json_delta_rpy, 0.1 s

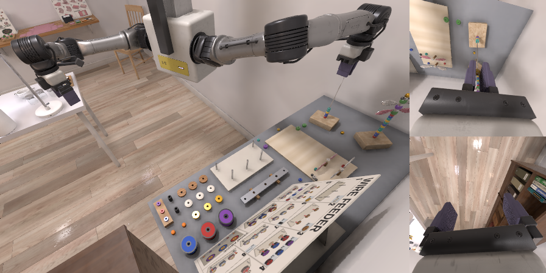R 559 -81 1087, 0 0 -100, 0 100 0, 94. L -125 707 1055, 0 0 -100, -95 32 0, 12. Base. Camera 693 727 1450, -50 -48 -72, -61 79 -10

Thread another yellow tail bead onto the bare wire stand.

{"left": {"position": {"x": 0.0, "y": 0.1, "z": -1.8}, "grip": 0.09}}
